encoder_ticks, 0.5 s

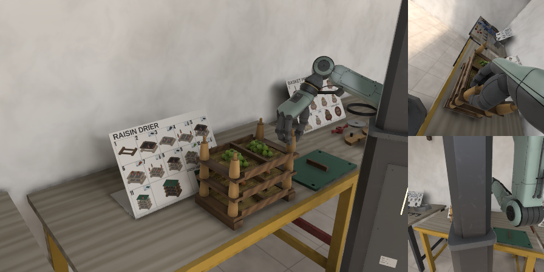R joints -88 -10 120 29 -87 -50, -20 360 241, 0 0 -100, -80 60 0, 20, tips 19 36 148, 31 74 150, 8 76 149, -14 52 68. Torso joints 840. Base. Camera -1239 168 782, 84 36 -41, 40 -92 1
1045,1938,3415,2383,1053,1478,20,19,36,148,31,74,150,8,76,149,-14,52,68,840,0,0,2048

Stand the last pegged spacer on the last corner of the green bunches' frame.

1043,1935,3398,2383,1072,1469,5,21,48,145,30,67,148,8,71,147,-14,52,68,840,0,0,2048
